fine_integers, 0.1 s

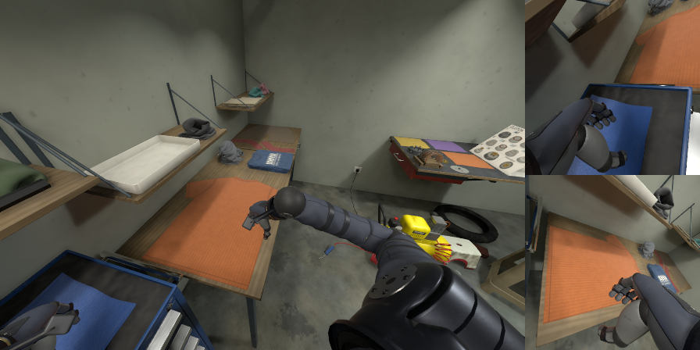R 443 -258 1064, 0 0 -100, 100 0 0, 52, tips 15 13 124, 21 80 125, 4 81 125, -12 81 122, -27 83 109. L 439 222 1062, 0 0 -100, -100 0 0, 52, tips 15 -13 124, 21 -80 125, 4 -81 125, -12 -81 122, -28 -83 109. Base. Head -34 34. Camera 124 -50 1544, 68 -47 -57, -56 -83 0
44290,-25781,106430,-22202,-22216,16,5227,1520,1325,12425,2098,8030,12544,403,8075,12516,-1241,8139,12172,-2736,8283,10894,43902,22171,106243,22200,-22177,16,5234,1529,-1324,12425,2094,-8035,12542,406,-8081,12515,-1241,-8104,12163,-2763,-8270,10901,0,0,0,-5996,6008

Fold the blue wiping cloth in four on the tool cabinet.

44259,-25790,106443,-22208,-22220,-1,5264,1531,1293,12428,2094,8048,12545,405,8156,12539,-1243,8120,12170,-2709,8252,10904,43871,22155,106260,22203,-22185,19,5270,1540,-1292,12428,2091,-8053,12543,407,-8161,12538,-1243,-8042,12162,-2758,-8255,10903,0,0,1266,-5991,6008
